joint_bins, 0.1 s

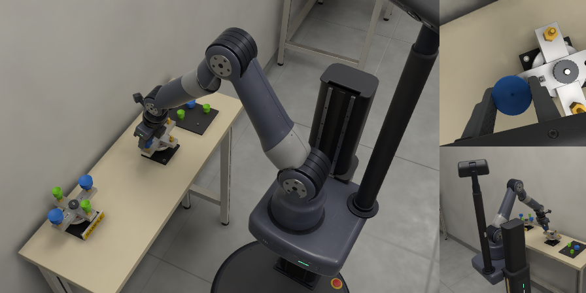R joints 87 42 90 -1 28 1, 87 -528 971, 1 -34 -94, -100 -4 0, 40. Torso joints 583. Base. Camera 801 223 2062, -56 -37 -74, -55 84 0

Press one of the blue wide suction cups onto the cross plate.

128 128 128 128 128 128 65 128 128 128 128
